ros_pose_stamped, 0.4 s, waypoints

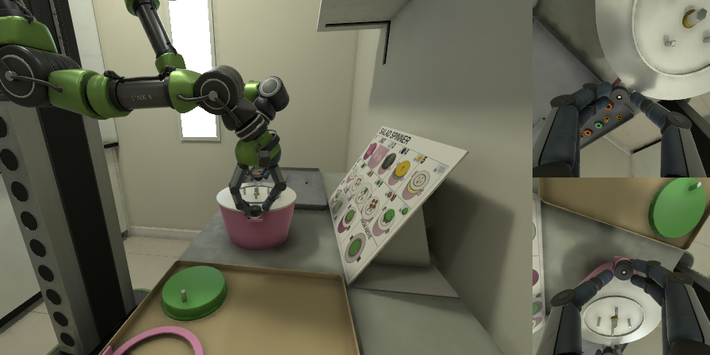R 590 -131 133, -4 -3 -100, -88 -48 5, 24, tips 0 -20 144, 12 23 146, -12 20 145. L 528 86 133, 3 4 -100, -66 -75 -5, 26, tips 0 21 144, 12 -21 146, -12 -24 147. Base. Camera 727 -579 336, -24 93 -29, 97 25 -1
right_pose: {position: {x: 0.5901, y: -0.1314, z: 0.1326}, orientation: {x: 0.860, y: -0.509, z: -0.011, w: 0.023}}
right_gripper: {position: 0.0241}
right_thumb: {thumb_x: 0.0000, thumb_y: -0.0200, thumb_z: 0.1438}
right_index: {index_x: 0.0115, index_y: 0.0226, index_z: 0.1465}
right_middle: {middle_x: -0.0115, middle_y: 0.0197, middle_z: 0.1455}
left_pose: {position: {x: 0.5283, y: 0.0863, z: 0.1326}, orientation: {x: -0.936, y: 0.353, z: -0.007, w: 0.022}}
left_gripper: {position: 0.0260}
left_thumb: {thumb_x: 0.0000, thumb_y: 0.0206, thumb_z: 0.1444}
left_index: {index_x: 0.0115, index_y: -0.0214, index_z: 0.1463}
left_middle: {middle_x: -0.0115, middle_y: -0.0237, middle_z: 0.1468}
base: {forward: 0.0000, left: 0.0000, turn_left: 0.000}

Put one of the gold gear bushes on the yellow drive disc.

right_pose: {position: {x: 0.5897, y: -0.1315, z: 0.1394}, orientation: {x: 0.860, y: -0.509, z: -0.011, w: 0.023}}
right_gripper: {position: 0.0297}
right_thumb: {thumb_x: 0.0000, thumb_y: -0.0240, thumb_z: 0.1453}
right_index: {index_x: 0.0115, index_y: 0.0242, index_z: 0.1459}
right_middle: {middle_x: -0.0115, middle_y: 0.0234, middle_z: 0.1464}
left_pose: {position: {x: 0.5275, y: 0.0866, z: 0.1370}, orientation: {x: -0.940, y: 0.340, z: -0.008, w: 0.021}}
left_gripper: {position: 0.0342}
left_thumb: {thumb_x: 0.0000, thumb_y: 0.0260, thumb_z: 0.1453}
left_index: {index_x: 0.0115, index_y: -0.0254, index_z: 0.1462}
left_middle: {middle_x: -0.0115, middle_y: -0.0255, middle_z: 0.1468}
base: {forward: 0.0001, left: -0.0001, turn_left: 0.000}
